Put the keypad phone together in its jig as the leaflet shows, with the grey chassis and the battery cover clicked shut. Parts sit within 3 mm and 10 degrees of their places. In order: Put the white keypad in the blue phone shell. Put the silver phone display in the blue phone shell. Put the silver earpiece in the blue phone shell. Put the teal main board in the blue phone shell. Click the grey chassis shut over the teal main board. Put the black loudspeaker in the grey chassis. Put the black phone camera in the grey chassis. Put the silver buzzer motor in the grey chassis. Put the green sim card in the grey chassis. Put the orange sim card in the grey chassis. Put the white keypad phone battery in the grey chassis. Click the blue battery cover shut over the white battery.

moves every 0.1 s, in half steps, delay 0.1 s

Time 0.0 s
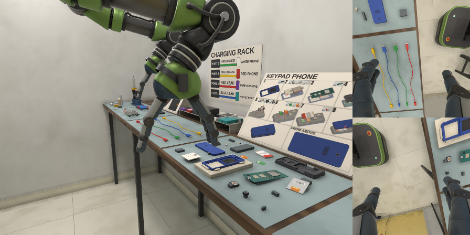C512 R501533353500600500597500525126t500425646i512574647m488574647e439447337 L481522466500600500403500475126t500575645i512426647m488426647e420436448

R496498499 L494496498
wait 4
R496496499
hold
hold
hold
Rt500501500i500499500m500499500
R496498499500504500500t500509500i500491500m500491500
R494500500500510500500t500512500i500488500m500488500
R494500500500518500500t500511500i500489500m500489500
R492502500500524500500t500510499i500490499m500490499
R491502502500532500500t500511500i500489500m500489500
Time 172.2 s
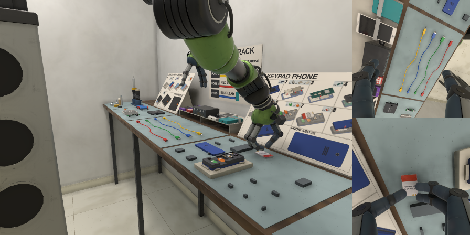C512 R571563418500600500405500470021t500480629i512518630m488518630e507472348 L522514512493600493426490433126t500575645i512426647m488426647e483421474

R501506498
R499508498
R499510498
R498508499501500498500
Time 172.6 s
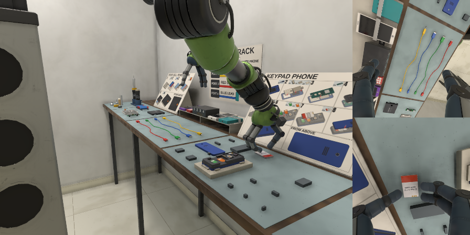C512 R571564417500600500405500470033t500474629i512524630m488524631e507472349 L522514512493600493426490433126t500575645i512426647m488426647e483421474

R498508499
R499508498
R499508498
R501508498
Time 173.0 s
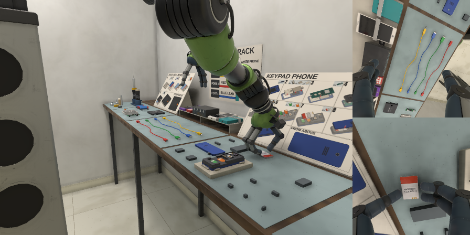C512 R571566418501600500405501470033t500474629i512524630m488524631e507471349 L522514512493600493426490433126t500575645i512426647m488426647e483421474

R501508498
hold
R499504498
hold
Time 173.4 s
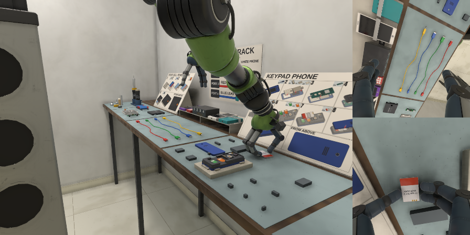C512 R571568417501600500405501470033t500474629i512524630m488524631e508471350 L522514512493600493426490433126t500575645i512426647m488426647e483421474

hold
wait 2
Rt500505500i500495500m500495500
hold
Rt500505500m500495500
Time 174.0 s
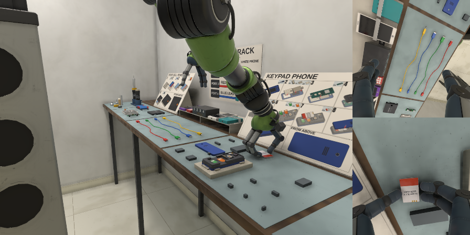C512 R571568417501600500405501470032t500475629i512524630m488524631e508471350 L522514512493600493426490433126t500575645i512426647m488426647e483421474

Rt500500499i500501500m500500499
Rt500501499i500499499m500499499
Rt500502499m500498499
Rt500504499i500496499m500497499
Rt500505498m500496499
hold
